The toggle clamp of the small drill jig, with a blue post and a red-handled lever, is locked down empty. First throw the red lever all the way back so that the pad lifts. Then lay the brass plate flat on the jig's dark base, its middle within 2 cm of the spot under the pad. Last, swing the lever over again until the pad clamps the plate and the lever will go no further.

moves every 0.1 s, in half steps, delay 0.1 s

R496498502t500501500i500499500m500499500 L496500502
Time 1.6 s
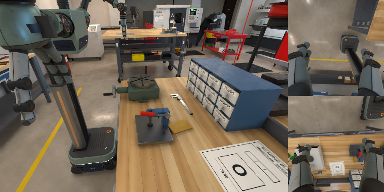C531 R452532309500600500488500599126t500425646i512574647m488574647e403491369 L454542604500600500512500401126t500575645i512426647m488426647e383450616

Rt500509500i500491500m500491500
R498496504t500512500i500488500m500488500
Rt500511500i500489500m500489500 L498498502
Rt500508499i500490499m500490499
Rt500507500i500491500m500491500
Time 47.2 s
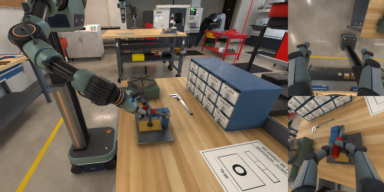C531 R503584367564563544519542411007t500487646i512506643m488517647e401518377 L454510605500600500512500401126t500575645i512426647m488426647e383417616

R486502501494498503500t500504499m500497499
R490488501488498501500t500499500i500501500m500501500
R484470498t500498500i500502500m500502500
R475456492498498498500t500496500i500504500m500503500
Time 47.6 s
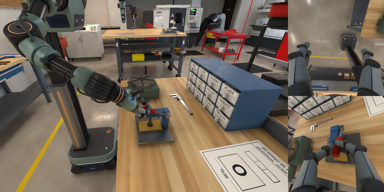C531 R503583367564565541519538409009t500486646i512506643m488519648e399516376 L454510604500600500512500401126t500575645i512426647m488426647e383417616

R466454485493492495500t500495500i500505500m500503499
R464462477489486491500t500487500i500515502m500510499
R467474471485480487500t500481499i500523503m500517499
R473488468483476486500t500480500i500526503m500518500
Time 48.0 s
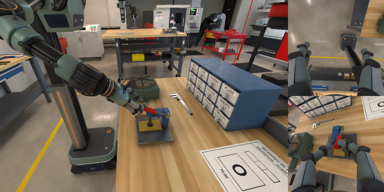C531 R496575363564565541528531409026t500477646i512516644m488525647e395501369 L454509604500600500512500401126t500575645i512426647m488426647e383417616

R473494467483474486500m500511500
R468494465482474484500t500493500
R468494465482476484500i500505500
R469494467483476486500
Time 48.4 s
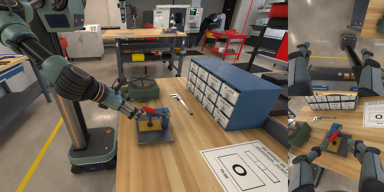C531 R490574355563563545547514413060t500461646i512537646m488539647e395498368 L454510604500600500512500401126t500575645i512426647m488426647e383416616

R473494474485478487500
R480496482487484489500
R489498491
R496498498498498498500
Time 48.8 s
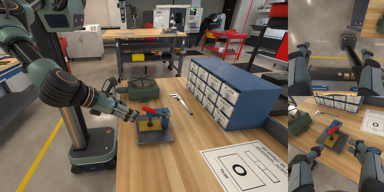C531 R485573350562563547560500420061t500460646i512539646m488539647e395500369 L454509604500600500512500401126t500575645i512426647m488426647e383416616

hold
hold
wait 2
R496496502
hold
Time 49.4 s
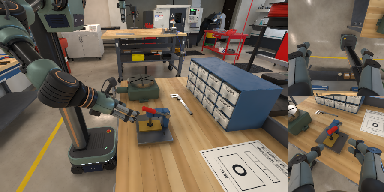C531 R485573349562563547560500420062t500460646i512539646m488539647e395501369 L454509604500600500512500401126t500575645i512426647m488426647e383416616

hold
hold
hold
hold
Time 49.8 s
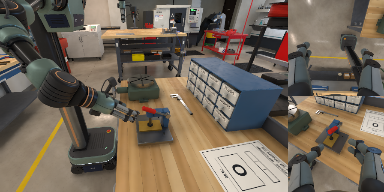C531 R485573349562563547560500420062t500460646i512539646m488539647e395500369 L454509604500600500512500401126t500575645i512426647m488426647e383416616

hold
hold
hold
hold
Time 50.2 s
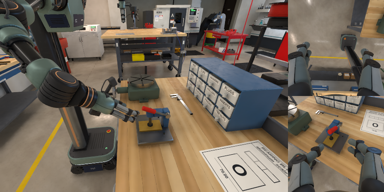C531 R485573349562563547560500420062t500460646i512539646m488539647e395500369 L454509604500600500512500401126t500575645i512426647m488426647e383416616

done
